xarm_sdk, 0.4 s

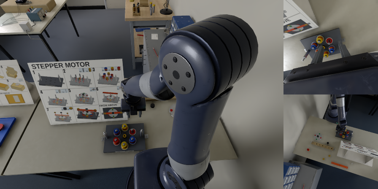R 334 168 160, -1 0 -100, 1 -100 0, 47. Base. Head -3 53. Camera 14 150 758, 60 -4 -80, -6 -100 0
arm.set_servo_cartesian([333.9, 168.1, 160.1, 179.9, 0.8, 0.3])
arm.set_gripper_position(362)
base.move(0.0, 0.0, 0.0)
head.move(-3.5, 52.9)

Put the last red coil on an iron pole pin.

arm.set_servo_cartesian([408.9, 106.4, 143.7, 179.7, 0.5, 0.3])
base.move(0.1, 0.0, 0.0)
head.move(-3.4, 52.9)
